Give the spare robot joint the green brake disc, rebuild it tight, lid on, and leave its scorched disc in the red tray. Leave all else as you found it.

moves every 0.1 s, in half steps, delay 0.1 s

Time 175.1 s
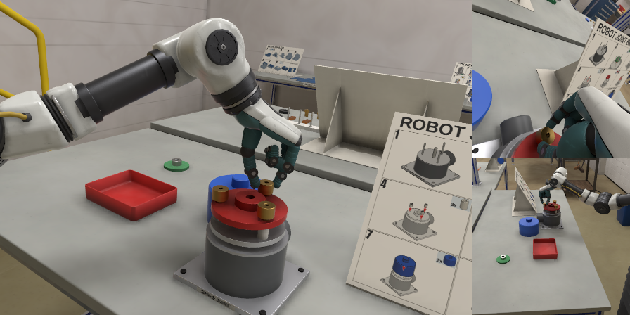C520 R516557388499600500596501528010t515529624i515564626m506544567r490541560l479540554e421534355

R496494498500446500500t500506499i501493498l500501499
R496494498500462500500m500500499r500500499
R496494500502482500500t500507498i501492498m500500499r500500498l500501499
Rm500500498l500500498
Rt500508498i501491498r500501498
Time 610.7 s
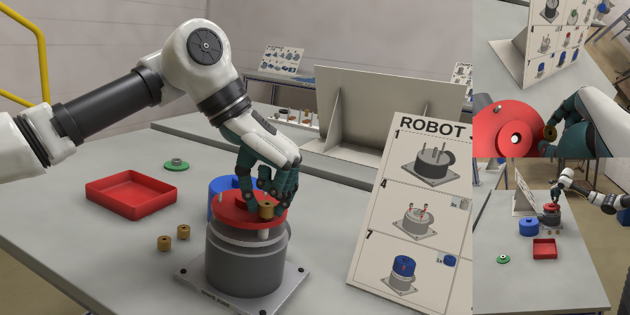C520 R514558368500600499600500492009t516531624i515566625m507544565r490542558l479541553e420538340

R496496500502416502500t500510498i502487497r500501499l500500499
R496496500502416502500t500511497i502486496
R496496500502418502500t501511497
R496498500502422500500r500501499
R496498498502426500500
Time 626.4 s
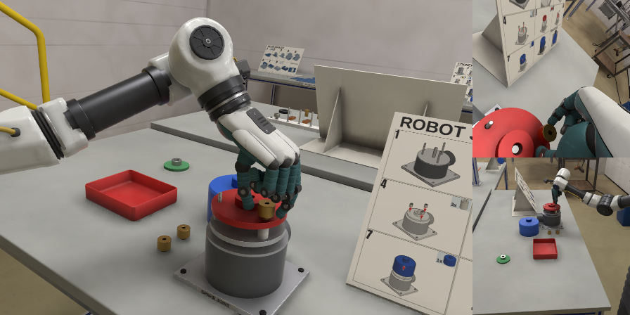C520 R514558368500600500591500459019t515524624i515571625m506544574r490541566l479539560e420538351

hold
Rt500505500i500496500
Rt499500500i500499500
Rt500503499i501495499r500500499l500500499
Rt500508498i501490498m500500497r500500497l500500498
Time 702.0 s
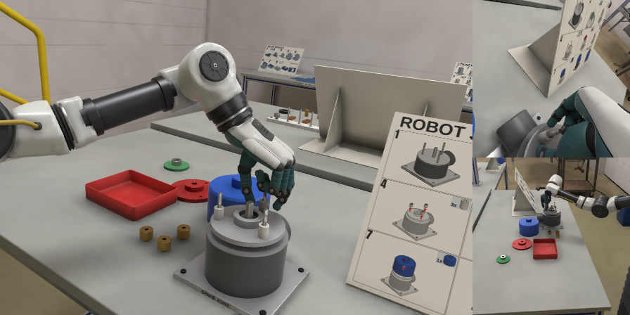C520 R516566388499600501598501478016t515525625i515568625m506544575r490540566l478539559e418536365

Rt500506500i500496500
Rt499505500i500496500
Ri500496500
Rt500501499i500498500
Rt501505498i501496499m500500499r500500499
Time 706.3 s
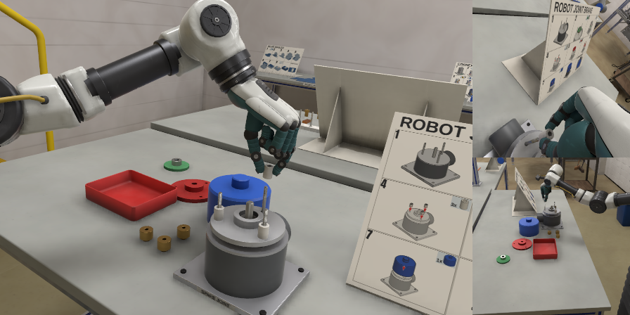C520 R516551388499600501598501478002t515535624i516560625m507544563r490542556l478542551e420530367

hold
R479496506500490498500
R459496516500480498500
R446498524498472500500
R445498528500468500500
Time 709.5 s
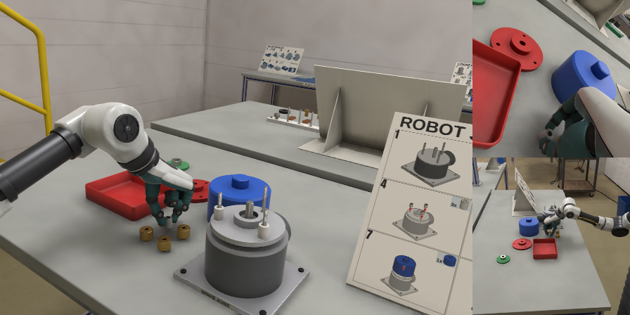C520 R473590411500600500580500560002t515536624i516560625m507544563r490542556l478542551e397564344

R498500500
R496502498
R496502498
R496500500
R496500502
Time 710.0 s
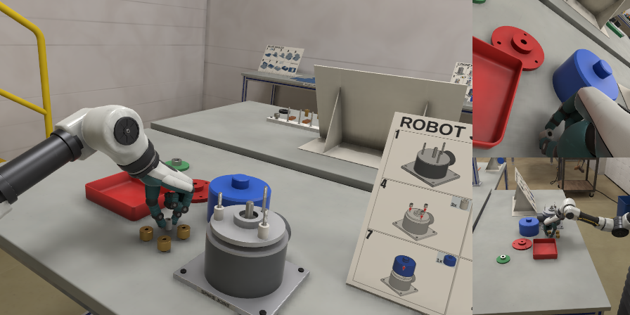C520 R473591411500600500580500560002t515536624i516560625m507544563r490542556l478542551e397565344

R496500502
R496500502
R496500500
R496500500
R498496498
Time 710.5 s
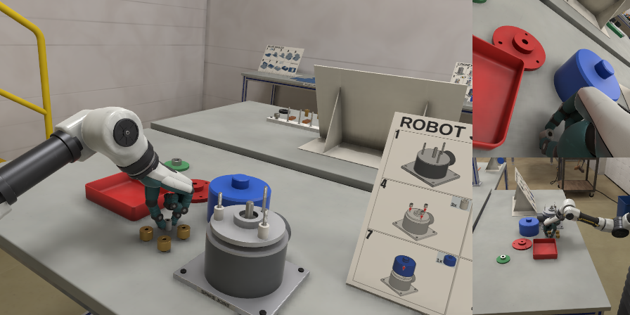C520 R473591412500600500580500560002t515536624i516560625m507544563r490542556l478542551e396565345

hold
hold
hold
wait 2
Rt501504499i501496499
Rt500501500i500499500
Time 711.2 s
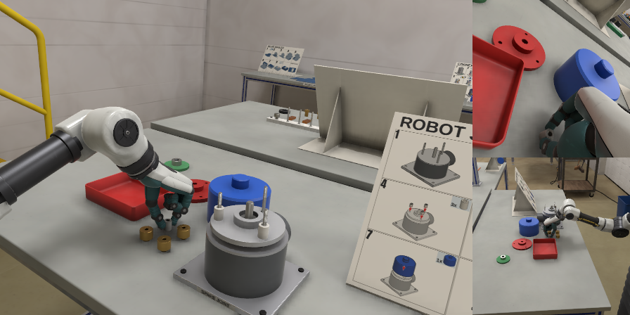C520 R473591412500600500580500560002t515536624i516560625m507544563r490542556l478542551e397565345

Rt500498500i500502500
Rt500496500i499504500
Rt500492500i499508500m500500502r500499502l500499501
Rt500492500m500500504r500499504l500498504
Ri500504500l501497504
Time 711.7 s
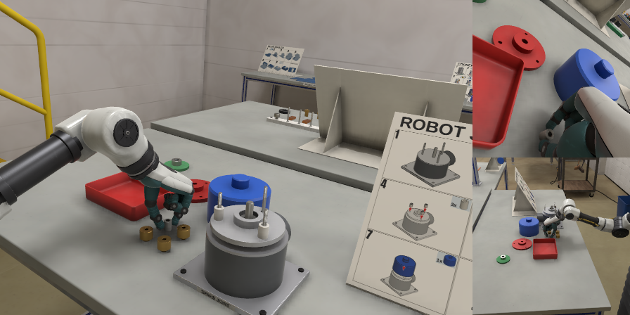C520 R473591412500600500580500560008t515531624i515564625m507544563r490542557l478542551e397565345

Rm499499507r500499506l501498505
Rl500500503
Rm500501504r500500504l500500503
Rm500500502r500500502
Rm500500502r500500502l500500502
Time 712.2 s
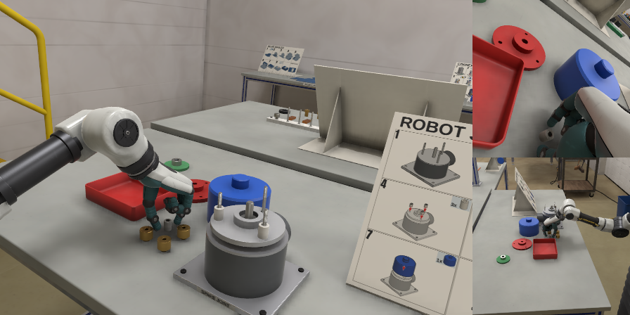C520 R473591412500600500580500560016t515525624i515569625m506544572r490540564l478539558e397565345

Rm500500502
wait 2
R498486500m500500501
R498476500
R498468500
R496470498
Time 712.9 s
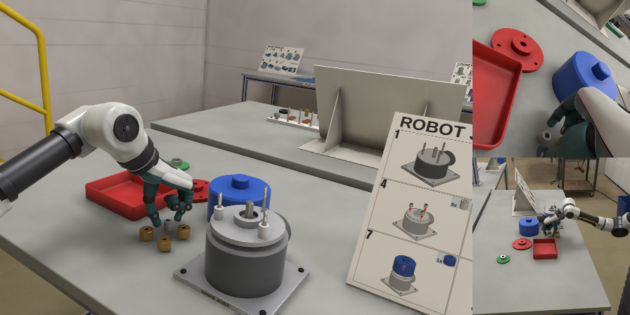C520 R473589412500600500580500560016t515525624i515569625m506543574r490540566l478539559e397565345

R496468498
R496472500
R496480502
hold
hold
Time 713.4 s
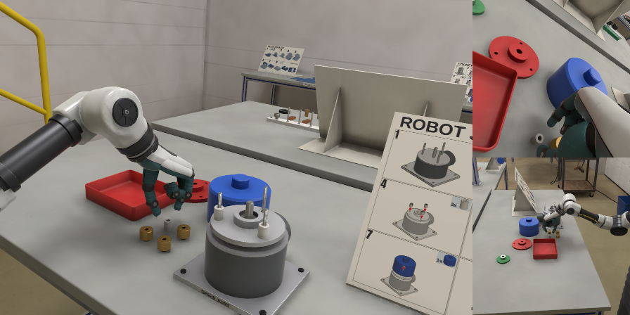C520 R473584412500600500580500560016t515525624i515569625m506543574r490540566l478539559e399563345

hold
R502474498
R506450497
R510426495
R511420491
R513414489
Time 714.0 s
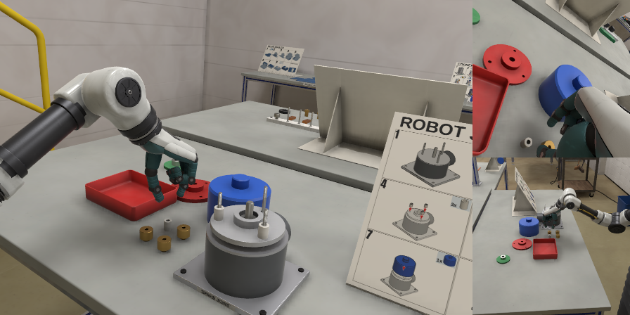C520 R474574411500600500580500560016t515525624i515569625m506543574r490540566l478539559e402560345

R512414485
R516416478500498500500
R521422470500496500500
R530442455500490500500
R538462442500484500500
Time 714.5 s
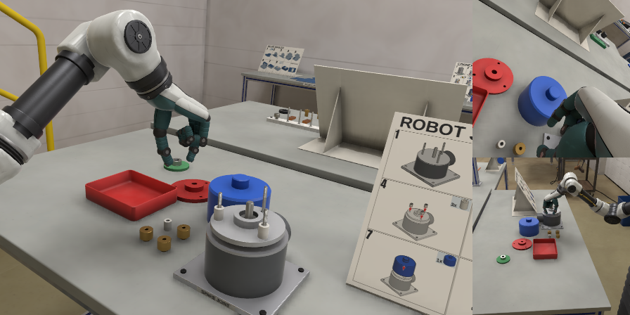C520 R479555406500600500579500562016t515525624i515569625m506543574r490540566l478539559e412550344

R543480431500480500500
R547486429500480500500
R545486429500480500500
R543486433502480500500
R542496437502484500500
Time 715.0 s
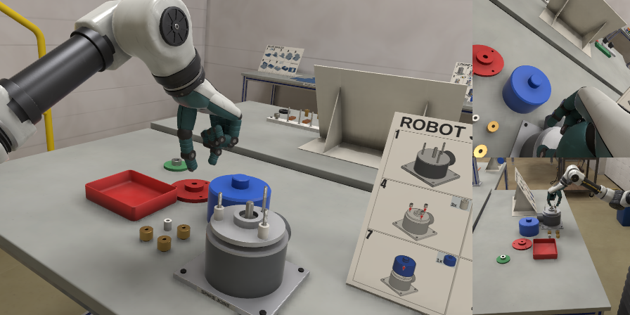C520 R491551389500600499567501574016t515525624i515569625m506543574r490540566l478539559e418536325

R539514446500486500500
R522538464500492500500
R508552481
R497554494
R496542500
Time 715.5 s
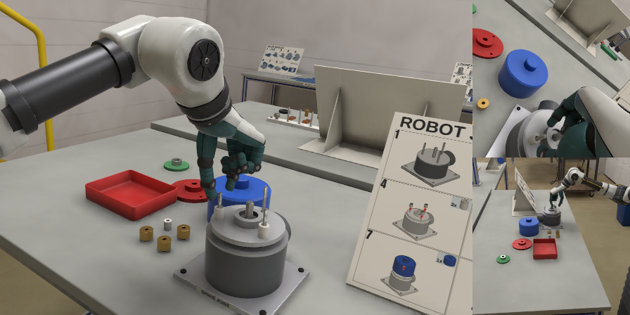C520 R498559379500600500561501579016t515525624i515569625m506543574r490540566l478539559e419530318

R496522502
hold
R496496500
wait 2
R498498498
R498500500
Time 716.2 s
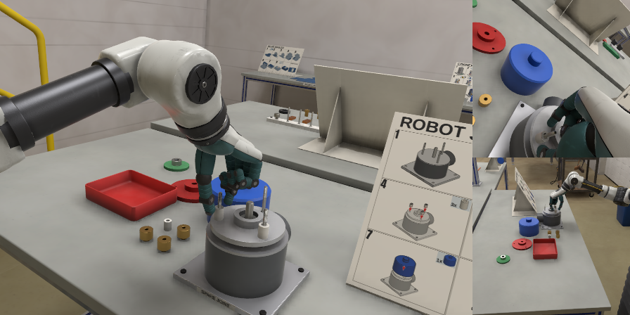C520 R498563380500600500561500579016t515525624i515569625m506543574r490540566l478539559e418532318

R496502500
R496504500
R498504500
R498504500
R496502500
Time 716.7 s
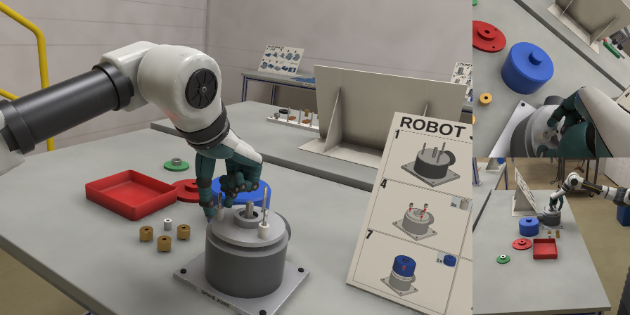C520 R498565380500600500561500579016t515525624i515569625m506543574r490540566l478539559e417533318

R494502501
R496500500
hold
hold
R496496500
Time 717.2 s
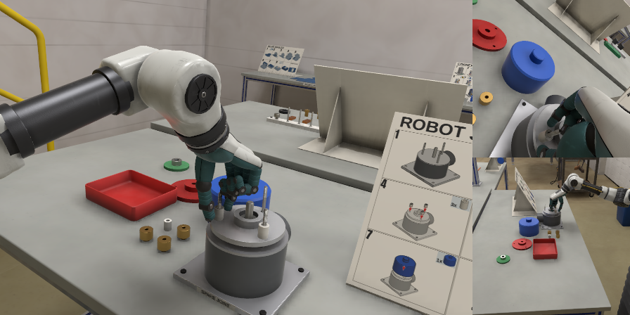C520 R498566380500600500561500579016t515525624i515569625m506543574r490540566l478539559e417533318

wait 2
Rt500504500i500495500
hold
Rt500504500i500495500
Rt500503500i500495500
Rt500503500i500495500
Rt500503500
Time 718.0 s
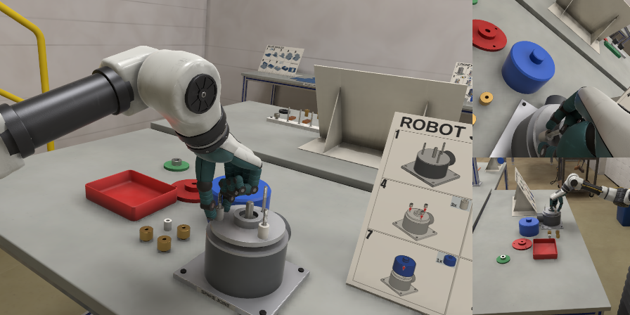C520 R498566380500600500561500579009t515530624i515563626m506543574r490540566l478539559e417533318

Rt500503500
Ri501495499
Rt500504499i501493498m500500497r500500497l501500498
hold
Rt501506498i501493498m500500497r500500497l501500497
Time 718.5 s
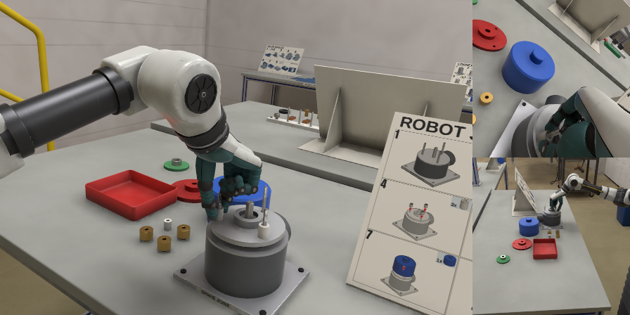C520 R498566380500600500561500579004t515532624i516559626m506543574r490540565l479539559e417533318

Rt501504499i501496499m500500497r500500497
Rm500500497l500500498
Rm500500497r500501498l500501499
hold
hold
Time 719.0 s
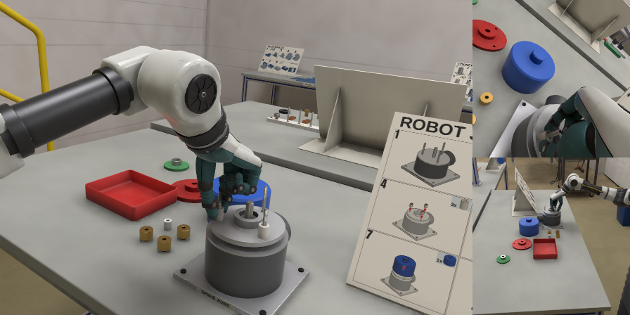C520 R498566380500600500561500579004t515532624i516558625m507544568r490541561l479540555e417533318

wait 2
R496494498
R496492498
R496488500
R498486500
R498484500
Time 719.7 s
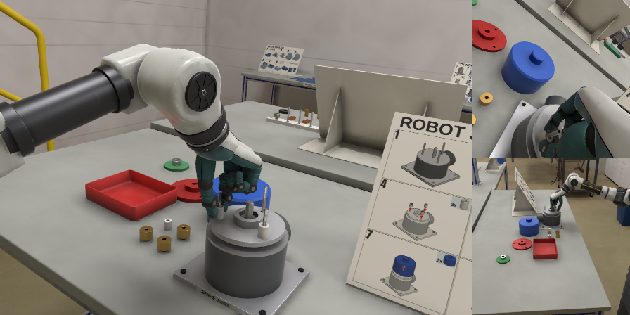C520 R498565380500600500561500579004t515533624i516559626m507544568r490541561l479540555e417533318

R498484498
R496482500
R496480500t502504499
R496478500
R498478498
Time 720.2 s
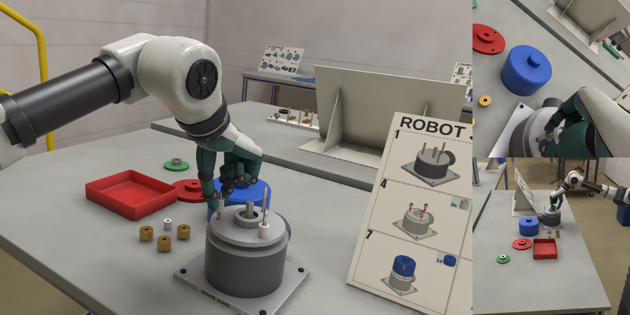C520 R498562380500600500561500579004t515533624i516559626m507544568r490541561l479540555e418532318

R498478498
R496480498
R496480498
R496482498
R496480498
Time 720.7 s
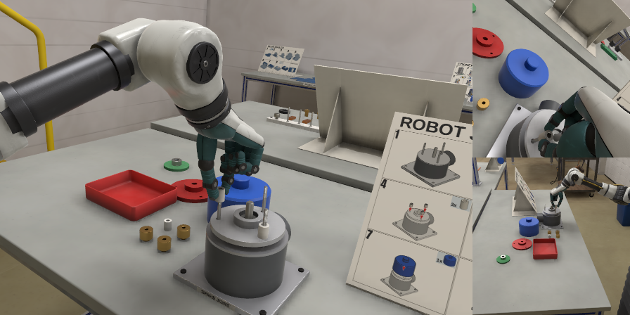C520 R498558380500600500561500579004t516533624i516559626m507544568r490541561l479540555e419530318

R496480500
R498480500
R498484498
R498482498
R496480500
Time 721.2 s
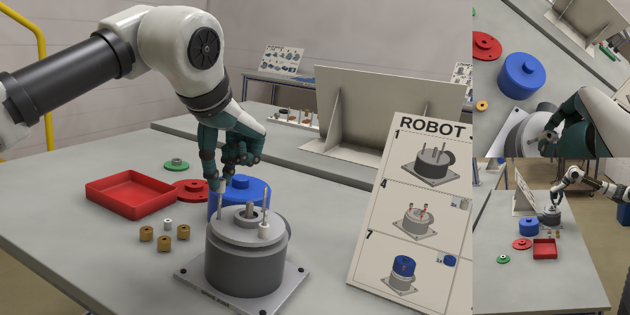C520 R498554380500600500561500579004t516533624i516559626m507544568r490541561l479540555e419529319

R496480500
R496482498
hold
hold
R496496500
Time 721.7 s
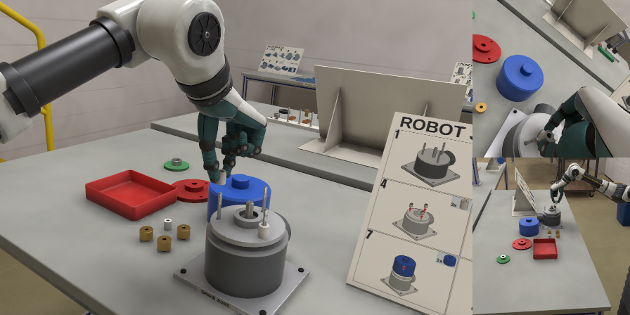C520 R498551380500600500561500579004t516533624i516559626m507544568r490541561l479540555e420528319

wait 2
R486498516500504500500
R471498535500508500500
R457498553500514500500
R448500560500516500500
R444504564500518500500
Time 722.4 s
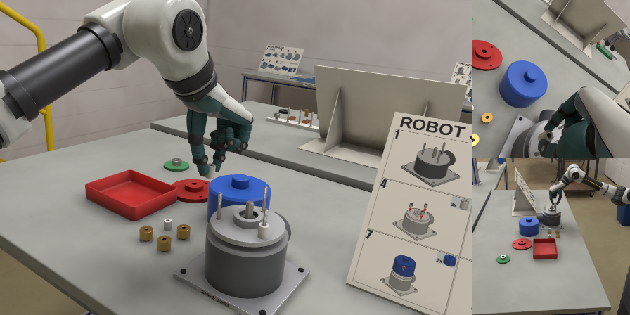C520 R492551387500600500566500575004t516533624i516559626m507544568r490541561l479540555e419531321

R444510562500516500500i500495498
R448518560500514500500t501505499i501494498m500500499r500501499l500500499
R449528555500510500500t501506498i501493498r499501498
R451536551500508500500t501508498i501493498m500501498l500500498
R451540549500506500500m500501498r500501498
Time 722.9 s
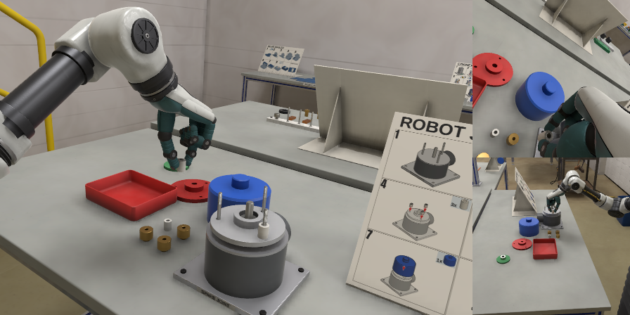C520 R480556402500600500575500566003t516533624i516558625m507544567r490542559l479541554e414545332

R451542547500506500500m500501497r500501498l500501498
R455544547498506500500
R457546547498506500500
R459548546500504500500
R466556538500504500500
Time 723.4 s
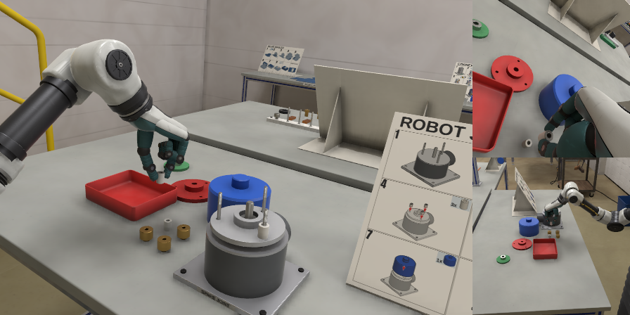C520 R469568414499600500578501562004t516533624i516558625m507545564r490542557l478542552e404559346

R477564527
R487564513
R492560505
R496548502
R496538502
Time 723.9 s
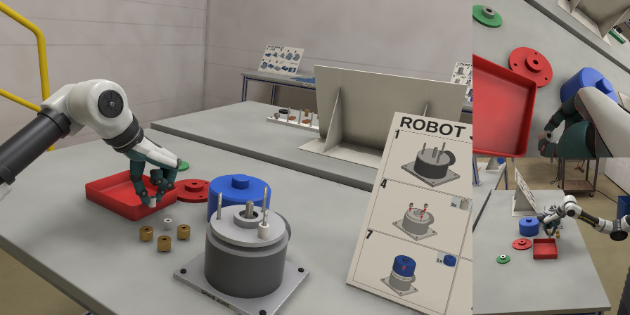C520 R465584418499600500579501561004t516533624i516558625m507545564r490542557l478542552e394566352

R496522502
hold
hold
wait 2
R496500498
R496502498
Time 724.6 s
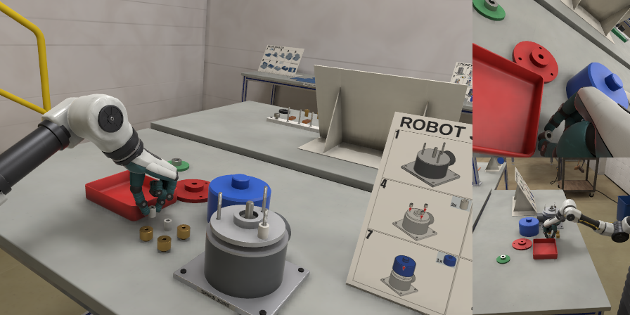C520 R465588419499600500579501561004t516533624i516558625m507545564r490542557l478542552e392568351

R498502500
R498502500
R498502500
R498502498t500507498r500500499
R498502498
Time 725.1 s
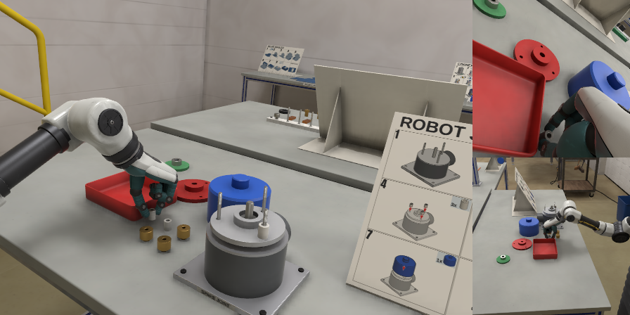C520 R465590419499600500579501561004t516533624i516558625m507545564r490542557l478542552e391568351

R498502498
R496502498
R496502500
R496502500
R498500500
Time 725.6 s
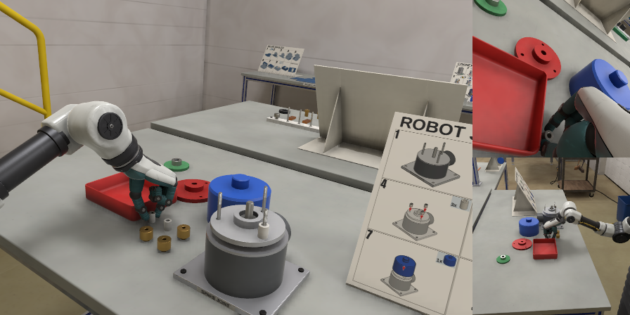C520 R464591419499600500579501561003t515533624i516558625m507545564r490542557l478542552e391569351

R498496500
hold
hold
hold
hold
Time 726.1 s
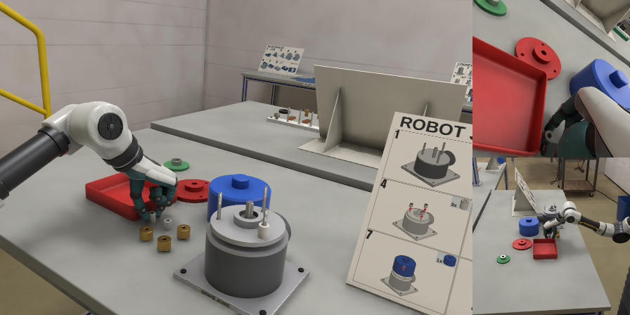C520 R464591419499600500579501561003t515533624i516558625m507545564r490542557l478542552e391569351

hold
Rt501506499i501494499
Rt500502499i500498499
Rt500499500i500501500
Rt500497500i500503500
Rt500495500i499505500
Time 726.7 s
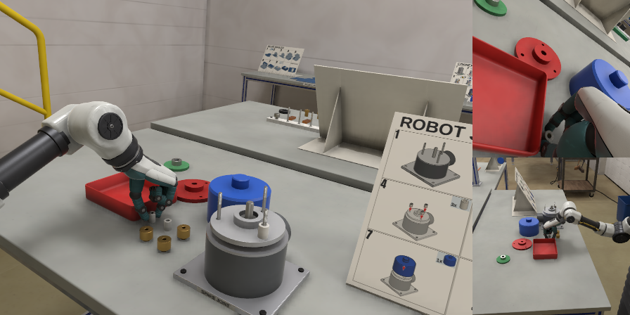C520 R464591419499600500579501561005t515532624i516559625m507545564r490542557l478542552e391569351

Rt500492500i499510500m500498503r500499504l500498502
Rt500495500i499508500m500499504l500498503
Rm500497505l501497504
Ri500501500m500500507r500498504l501499505
hold
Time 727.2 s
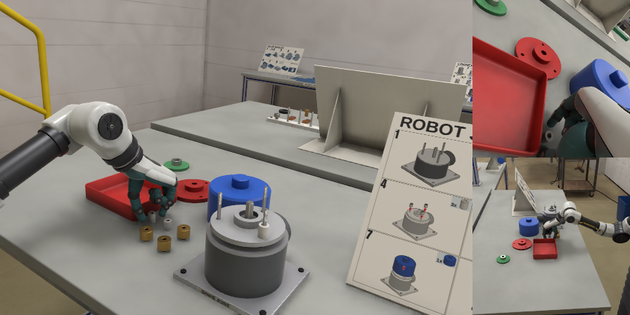C520 R464591419499600500579501561016t515525624i515569626m507542569r490541561l479539555e391569351

Rr500499503
Rm499501502r500500502l500500501
Rr500500502l500500501
hold
Rr500501501
hold
R498492498
R498480498
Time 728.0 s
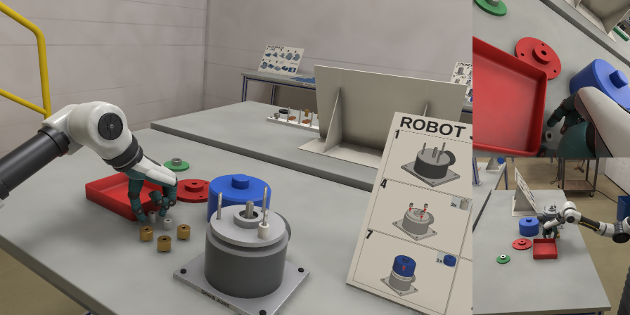C520 R464591419499600500579501561016t515525624i515569626m506544574r490540566l479539559e391569351

R498472500
R496466500
R494468501
R496470498
R496476498
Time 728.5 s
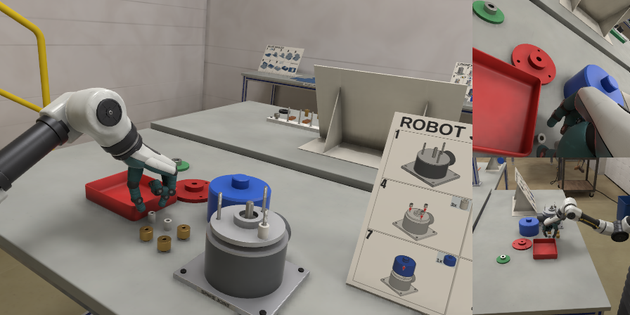C520 R464585419499600500579501561016t515525624i515569626m506544574r490540566l479539559e393568351

hold
hold
hold
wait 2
R502476496
R505454491
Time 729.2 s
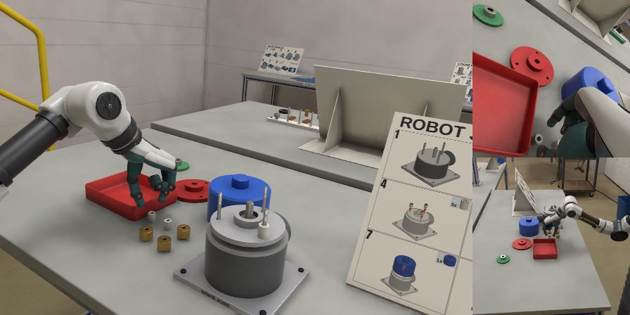C520 R464583418499600500579501561016t515525624i515569626m506544574r490540566l479539559e393567351

R509430489
R509422489
R511416491
R511418493
R517422488500502500500
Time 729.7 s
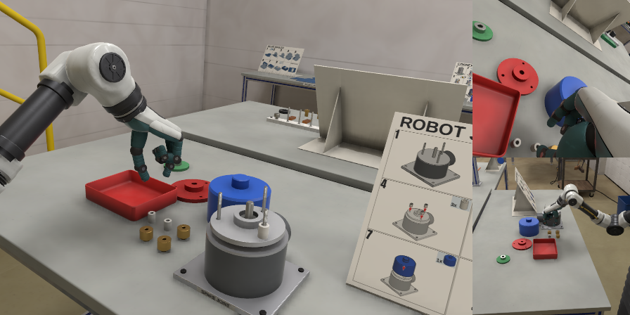C520 R467566416499600500579501561016t515525624i515569626m506544574r490540566l479539559e401561351

R522428482
R535446466500504500500
R549462453500508500500
R557480444500510500500
R556486442500512498500
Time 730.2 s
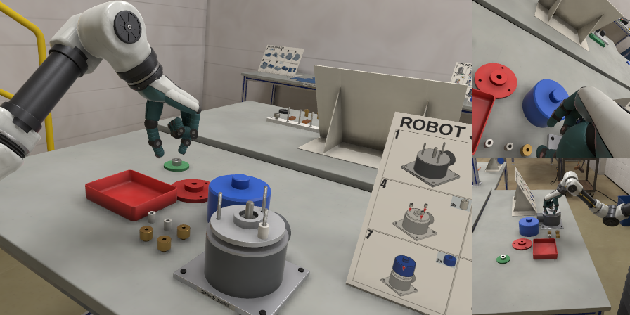C520 R476553408499600500582501558016t515525624i515569626m506544574r490540566l479539559e410552348

R552492442500510498500
R552492440500510498500
R552492438500510500500
R552492440500510500500
R556492440500510500500
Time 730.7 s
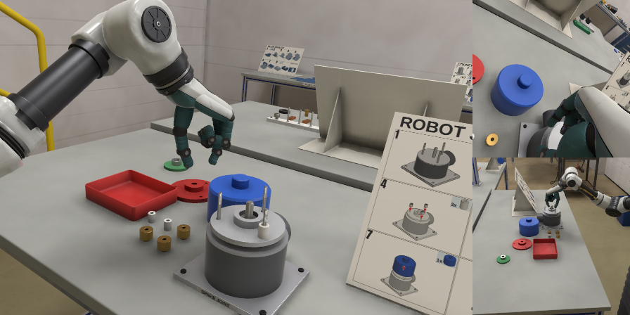C520 R490552394499600500586501550016t515525624i515569626m506544574r490540566l479539559e416543336

R556492440500510498500
R554490440500510498500
R552488440500510498500
R552488442500510498500
R549492447500510500500
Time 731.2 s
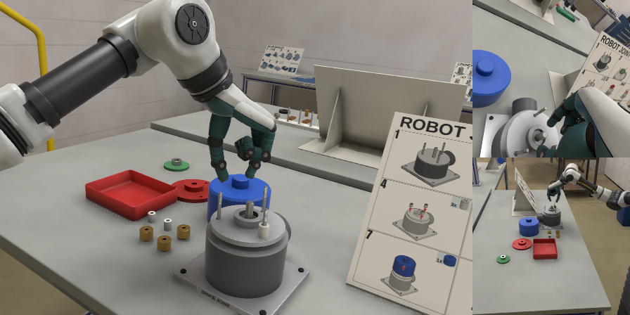C520 R505551379499600500590501543016t515525624i515569626m506544574r490540566l479539559e420535330

R545506449500508500500
R537522454500508498500
R521542468
R505552485
R496550498
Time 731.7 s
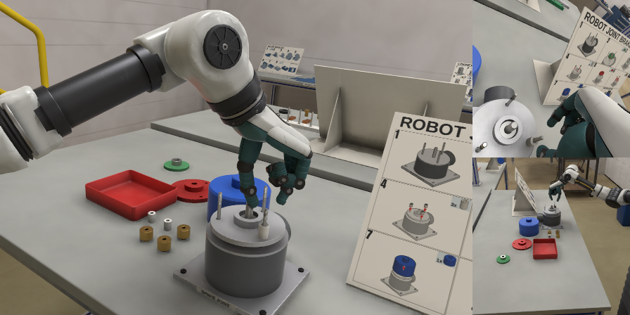C520 R515557368500600500593500537016t515525624i515569626m506544574r490540566l479539559e421532330

R494538503
R496518502
R496504500
hold
hold
R496496498
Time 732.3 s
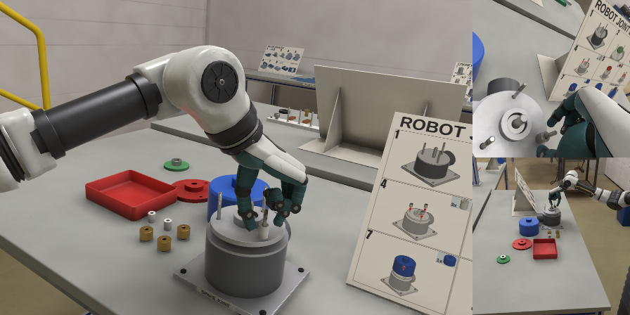C520 R515564368500600500593500537016t515525624i515569626m506544574r490540566l479539559e419535329

R496498498
R496500498
R496502498
R496502498
R496502498
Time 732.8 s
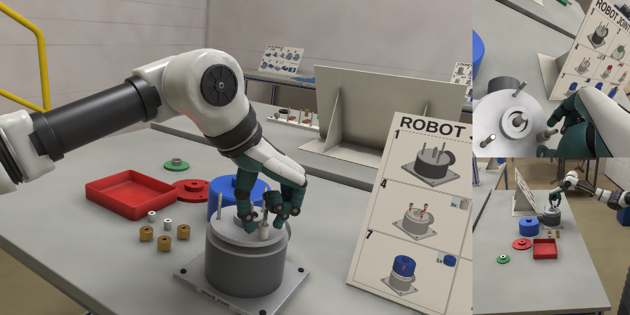C520 R514565368500600500593500537016t515525624i515569626m506544574r490540566l479539559e419536329

R496500498
hold
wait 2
R496498500
R496500502
hold
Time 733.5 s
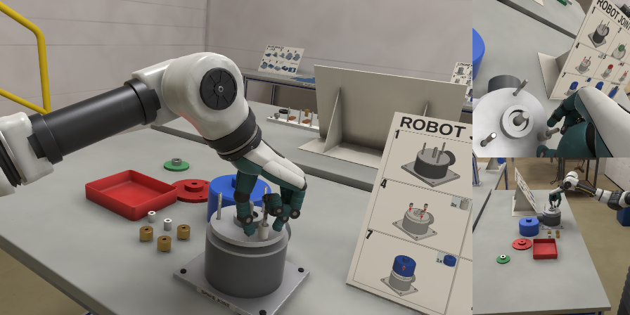C520 R514565368500600500593500537016t515525624i515569626m506544574r490540566l479539559e419536328

hold
hold
Rt500505500i500494500
Rt500509500
Rt500504500i500494500
Rt500503500i500495500
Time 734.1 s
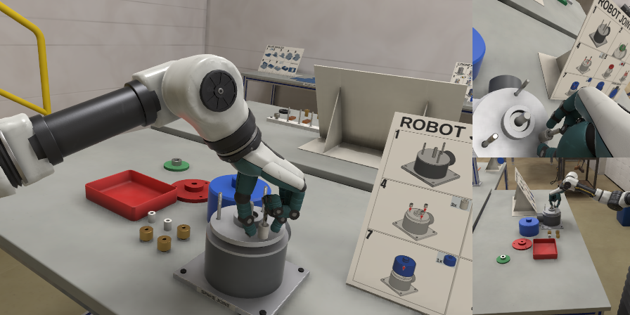C520 R514566368500600500593500537010t515529624i515565626m506544574r490540566l479539559e419536329

Ri500498499
Rt501504499i501495498m500500499
Rt500503500i500499500m500500501
Rt500502500i500497500m500499500
R496496498t500505498i501493498m500500497r500500498l500501498
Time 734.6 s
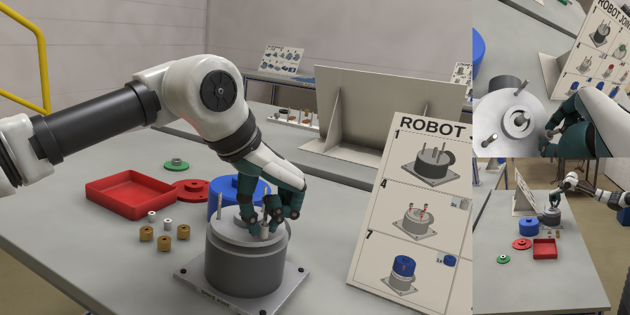C520 R514566368500600500593500537004t515533624i516560625m506544574r490540566l479539559e419536329

Rt500506498i501491497m500500497r500500497l501500497
Rt501507498i502491497m500500497l501501497
Rm500500497r500500497l501501498
Ri501492498r500500497l500500498
Rm500500497l500500498
